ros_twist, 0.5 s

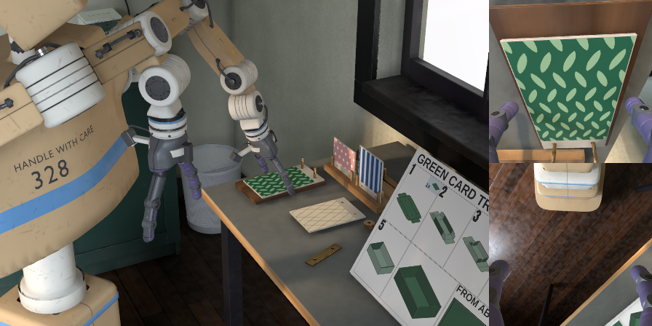R 283 22 313, 0 0 -100, 0 100 0, 126, tips 0 -74 146, 0 74 147. L 158 669 25, 20 30 -93, -83 56 0, 115, tips 0 67 146, 0 -64 147. Base. Camera 951 -944 1015, -43 78 -46, 88 47 -2

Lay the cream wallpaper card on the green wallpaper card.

right_twist: {linear: {x: 0.000, y: 0.000, z: 0.000}, angular: {x: 0.00, y: 0.00, z: 0.00}}
right_gripper: {position: 0.126}
right_thumb: {thumb_x: 0.000, thumb_y: 0.000, thumb_z: 0.000}
right_index: {index_x: 0.000, index_y: 0.000, index_z: 0.000}
left_twist: {linear: {x: 0.001, y: -0.002, z: 0.014}, angular: {x: 0.00, y: 0.00, z: 0.00}}
left_gripper: {position: 0.115}
left_thumb: {thumb_x: 0.000, thumb_y: -0.006, thumb_z: 0.000}
left_index: {index_x: 0.000, index_y: 0.003, index_z: 0.000}
cmd_vel: {linear: {x: 0.000, y: 0.000}, angular: {z: 0.000}}
